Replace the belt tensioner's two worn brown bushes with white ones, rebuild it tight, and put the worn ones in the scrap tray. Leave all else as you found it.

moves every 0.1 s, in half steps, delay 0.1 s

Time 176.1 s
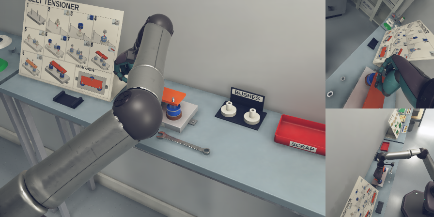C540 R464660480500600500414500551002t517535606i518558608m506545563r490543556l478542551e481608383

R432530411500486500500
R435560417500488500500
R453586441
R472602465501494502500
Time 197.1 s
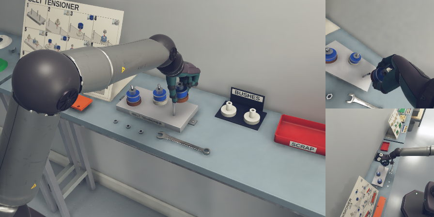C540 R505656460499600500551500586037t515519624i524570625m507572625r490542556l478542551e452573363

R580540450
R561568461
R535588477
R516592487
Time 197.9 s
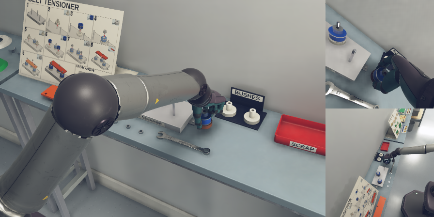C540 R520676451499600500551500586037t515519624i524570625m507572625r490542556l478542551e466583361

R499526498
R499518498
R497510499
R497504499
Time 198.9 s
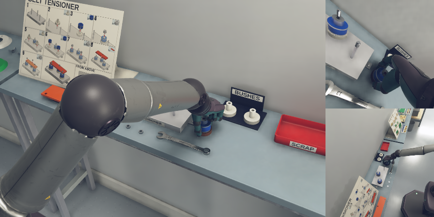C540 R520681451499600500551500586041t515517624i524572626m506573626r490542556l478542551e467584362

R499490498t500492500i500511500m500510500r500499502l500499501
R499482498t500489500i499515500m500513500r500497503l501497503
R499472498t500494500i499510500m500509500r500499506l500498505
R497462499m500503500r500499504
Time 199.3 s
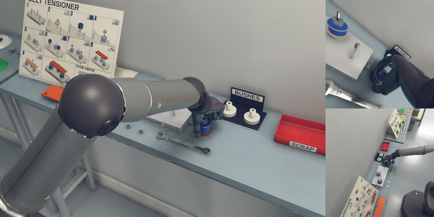C540 R520679451499600500552500586064t515507624i524586626m507585626r490540560l479539554e467583361

R497450499t500501500i500499500r500500503l500500502
R497440499r500500502l501500502
R499428498r500500502
R499424498r500500502
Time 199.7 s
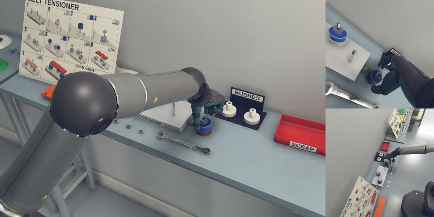C540 R520670451500600500551500586062t515508624i524585626m507585626r490540563l479539557e464581359

R499442498r500500502l500500502
Rr500500502
R497486499l500500502
hold
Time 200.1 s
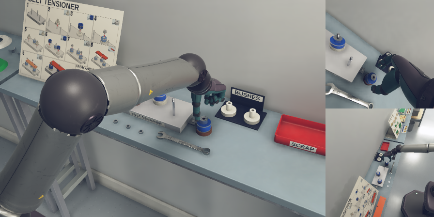C540 R520663451499600500551500586062t515508624i524585626m507585626r490540566l479539559e461579358

hold
R499498498
R504486503500506500500t500512500i500490500m500488500
R512462510500516500500
R529452525500538500500t500511500i500489500m500487500e475488547
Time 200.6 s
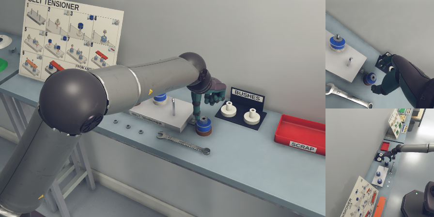C540 R521662451499600500553500585051t515514625i524580626m507579626r490540566l479539560e460578359

R548460543500564500500t500504500i500494500m500494500e471492586
R568476559500588500500t500502500i500494500m500496500e474508625
R578486569499604498500t500503500e481530651
R581502570500606496500t500501500
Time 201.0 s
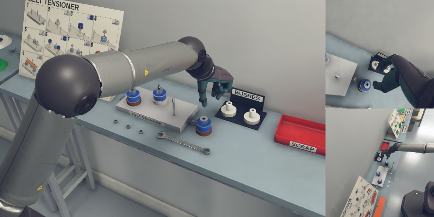C540 R529657458498600500579502562034t515521624i524570626m507570626r490540566l479539560e457579375

R574524567500600496500t500505499i500497499m500497499l500500499
R558544553500580496500t500502500i500500499m500500499l501500500
R536560533500552496500i500501500m500501500
R517556516
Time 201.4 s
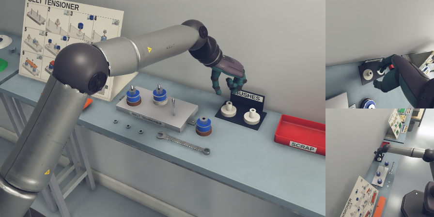C540 R540661468498600500599501515029t515524624i524568625m507568625r490540566l479539559e458590396

hold
hold
R499506498
hold
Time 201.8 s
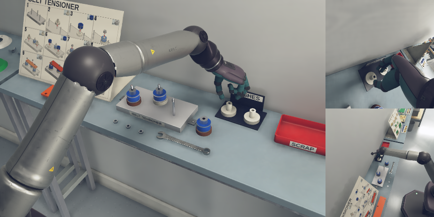C540 R542666470500600500600500508031t515524624i524570626m507569625r490540566l479539560e458592399

hold
hold
hold
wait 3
R499514498
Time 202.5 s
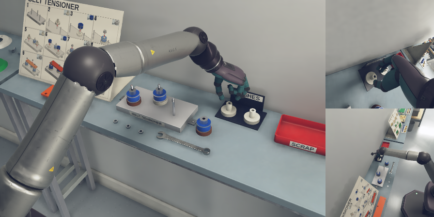C540 R542667470500600500600500508031t515524624i524570626m507569625r490540566l479539560e458592399

R499528498
R499540498
R499540498
R499534498
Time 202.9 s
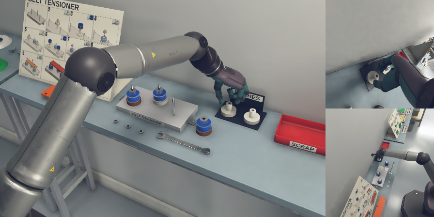C540 R542672469500600500600500508031t515524624i524570626m507569625r490540566l479539560e459594400

R499524498500500500500
R499516498
hold
hold
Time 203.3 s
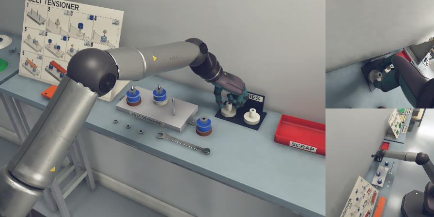C540 R542676469500600500600500508031t515524624i524570626m507569625r490540566l479539560e459595401

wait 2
Rt500505500i500494500m500495500
hold
Rt500505500i500494500m500494500
Rt500505500i500494500m500494500
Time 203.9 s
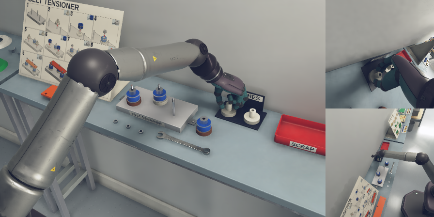C540 R542676469500600500600500508022t515528624i524564626m507565625r490540566l479539560e459595401

Rt500504500i500494500m500495500
Rt500505500i500494500m500494500
Rt500505500i500494500m500494500
Rt500501499i500497499m500499499
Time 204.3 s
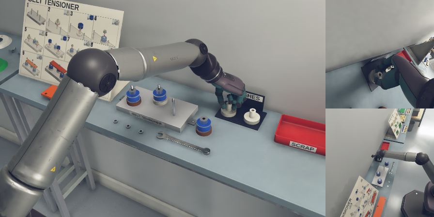C540 R542676469500600500600500508012t515532625i524558626m507559626r490540566l479539560e459595401

Rt500506498i499497498m499497498
Rt501512496i499496498m499496497r500500497l500500498
Rt501513496i499495498m500495497
Rt501510497i499496499m500496498r500500497l500500497
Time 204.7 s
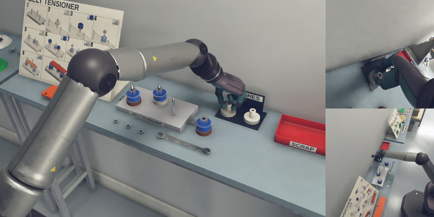C540 R542676469500600500600500508010t515533624i524557625m506559625r490540565l479539559e459595401

R499494498t501508498r500500497l501500497
R499490498r500500497
R499484498t501509497i499495498m500495498r500500497l501501498
R499478498r500500497l500500498
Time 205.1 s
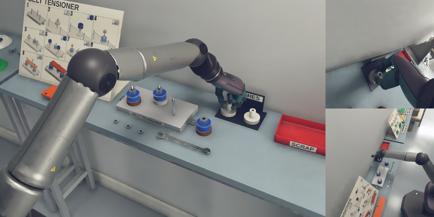C540 R542675469500600500600500508010t515533624i524557626m506559625r490540561l479539555e459595401

R499472498i499495498l500500498
R499462498r500501498l500500498
R499456498l500501498
R499450498r499501499
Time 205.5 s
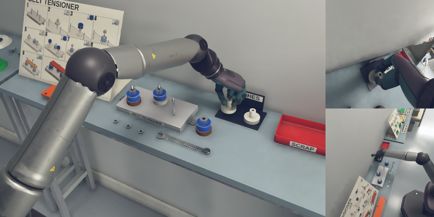C540 R542672469500600500600500508010t515533624i524557625m507559625r491540558l479540553e459594400

R499458498
Rr500501499l500501499
hold
R499494498
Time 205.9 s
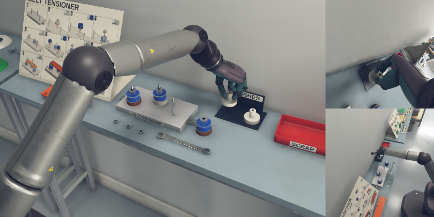C540 R542665469500600500600500508010t515533624i524557625m507559625r490541557l479541551e458592399

Rr499501499l500501500
hold
R499492498
R499468498
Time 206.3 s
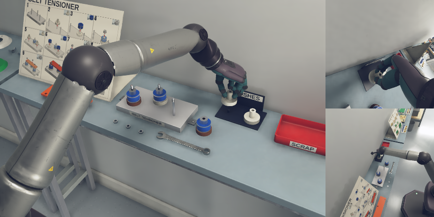C540 R542665469500600500600500508010t515533624i524557625m507559625r490542556l478542551e458592399

R492440498500494500500e497484481
R460424494500476500500e483456455
R425426488500454500500
R394448484500434500500
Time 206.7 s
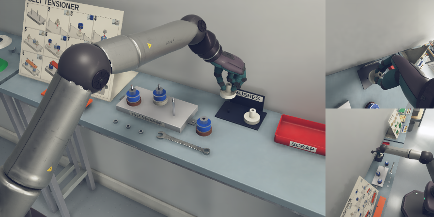C540 R537655469500600500598500518010t515533624i524557625m507559625r489542556l478542551e455586393

R374470481500422500500
R365488481500416500500
R364496482500414500500t502512497i499494498m499494498r500501500
R368498482500416500500
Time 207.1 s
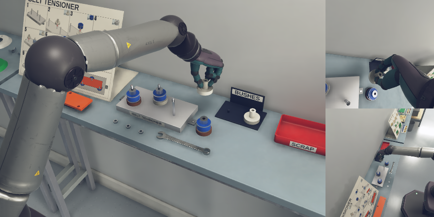C540 R517652466500600500581500558010t515533624i524557625m506559625r490542556l478542551e448575377

R378500484500424500500
R405506487501440502500i498493498
R434512490501458502500
R465516494
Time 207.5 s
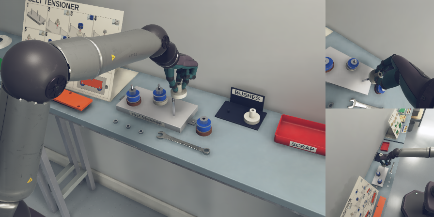C540 R500652464501600500555500583009t515534624i524557626m506558625r490543556l478542551e446571367

R485516497
R495512498501496502500
R497512499
hold
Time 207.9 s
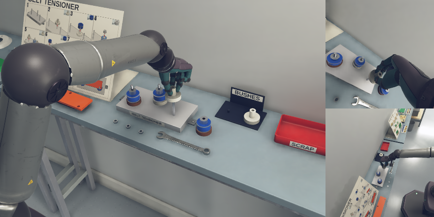C540 R498655464500600500551500586009t515534624i524557626m506558625r490543556l478542551e447571366

hold
hold
hold
R499512498
R499528498
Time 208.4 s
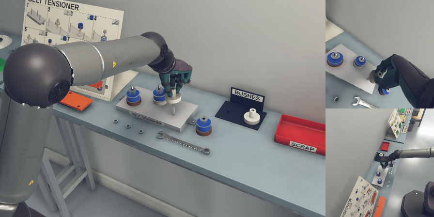C540 R498656464500600500551500586009t515534624i524557626m506558625r490543556l478542551e448572366

R499546498
R499556498
R499562498
R499562498
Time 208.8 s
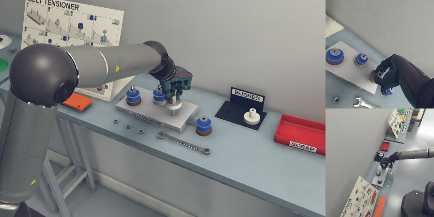C540 R498664464500600500551500586009t515534624i524557626m506558625r490543556l478542551e450573368

R497552499
R497538499
R499522498
Rt501513496
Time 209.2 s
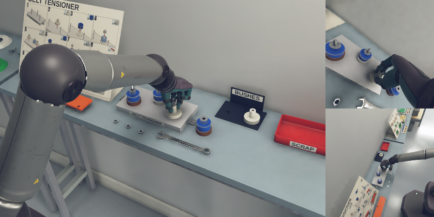C540 R498671464500600500551500586009t515533624i524556626m506558625r490543556l478542551e452575371

hold
hold
hold
R499498498t502509497i499495498m500497499
R499496498t501503499i500498499m500499499
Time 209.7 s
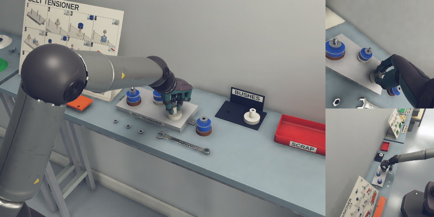C540 R498672464500600500551500586009t514533624i524556626m506558625r490543556l478542551e452575371

R499494498t500499500i500501500m500501500e504502495
Rt500497500i500503500m500503500e504502495
R499488498t500495500i500505500m500505500
R499484498t501490500i500514500m500511500r500498503l501498503
